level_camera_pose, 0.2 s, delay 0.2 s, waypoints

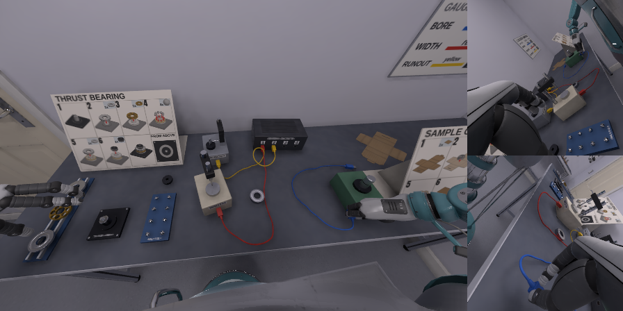R 364 475 176, 0 97 25, -99 -5 16, 2, tips 17 35 124, 16 59 125, 6 45 62. L -373 319 118, 30 94 17, -82 34 -45, 96, tips 15 12 123, 21 -106 124, 4 -106 125. Base. Camera 538, 0 75 66, 100 0 0
R591619294500597525401495516002t500500500i500500500m500500500 L407580279530594517418534455096t500500500i500500500m500500500 B500500500

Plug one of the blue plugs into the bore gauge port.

R602622289496597523400495503000t502527489i505473487 L407580280
